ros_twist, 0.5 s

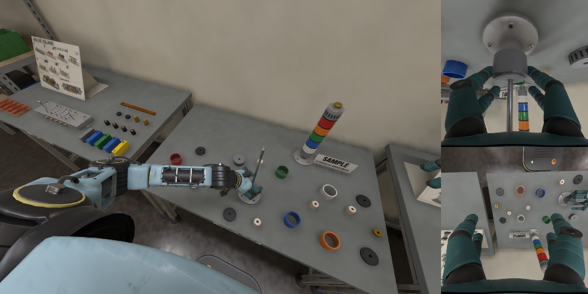R 415 -325 448, 0 0 -100, 0 100 0, 112, tips 19 -66 131, 19 66 131, -19 66 131, -19 -66 131. L 462 38 81, 50 -44 -75, 67 74 1, 48, tips 18 25 136, 19 -39 133, -19 -33 131, -19 33 131. Base. Camera 122 30 710, 57 26 -78, 41 -91 0

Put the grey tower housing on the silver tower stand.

right_twist: {linear: {x: 0.000, y: 0.000, z: 0.000}, angular: {x: 0.00, y: 0.00, z: 0.00}}
right_gripper: {position: 0.112}
right_thumb: {thumb_x: 0.000, thumb_y: 0.000, thumb_z: 0.000}
right_index: {index_x: 0.000, index_y: 0.000, index_z: 0.000}
right_middle: {middle_x: 0.000, middle_y: 0.000, middle_z: 0.000}
right_ring: {ring_x: 0.000, ring_y: 0.000, ring_z: 0.000}
left_twist: {linear: {x: 0.000, y: 0.000, z: 0.000}, angular: {x: 0.00, y: 0.00, z: 0.00}}
left_gripper: {position: 0.060}
left_thumb: {thumb_x: 0.000, thumb_y: 0.037, thumb_z: 0.000}
left_index: {index_x: 0.000, index_y: -0.045, index_z: 0.002}
left_middle: {middle_x: 0.000, middle_y: -0.015, middle_z: 0.000}
left_ring: {ring_x: 0.000, ring_y: 0.016, ring_z: 0.000}
cmd_vel: {linear: {x: 0.000, y: 0.000}, angular: {z: 0.000}}
